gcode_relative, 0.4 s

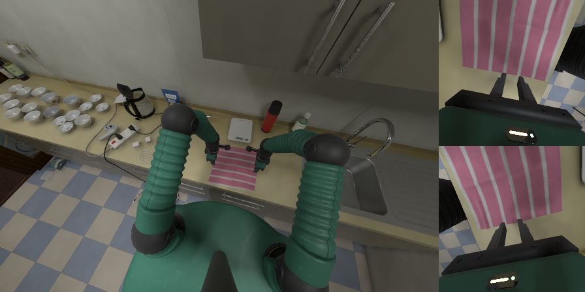R 492 -112 80, 0 0 -100, 100 1 0, 31. L 477 151 80, 3 0 -100, -100 0 -3, 31. Base. Camera 101 17 913, 50 13 -86, 25 -97 0

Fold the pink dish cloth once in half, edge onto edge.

T1 G91 G1 X93.0 Y0.9 Z-2.0
T2 G91 G1 X93.2 Y-2.3 Z-1.8 A-0.1 B1.0 C0.0 S30.6
